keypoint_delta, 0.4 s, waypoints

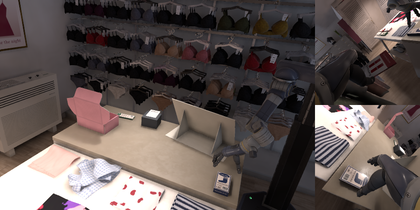R 387 702 858, 0 100 0, -91 0 41, 96, tips 15 -12 123, 21 103 125, 4 106 125, -12 107 121, -28 104 102. L 868 583 807, -24 94 -25, 65 34 68, 50, tips 15 -13 124, 20 -78 125, 4 -78 125, -12 -76 121, -28 -90 109. Base. Camera 820, 3 41 91, 100 -7 0

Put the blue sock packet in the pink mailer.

R500597500t500500500i500503499m500500500r500500500l500500500 L500500500491495490510505510t501486499i501508499m500504499r500501500l500500500 B500500500
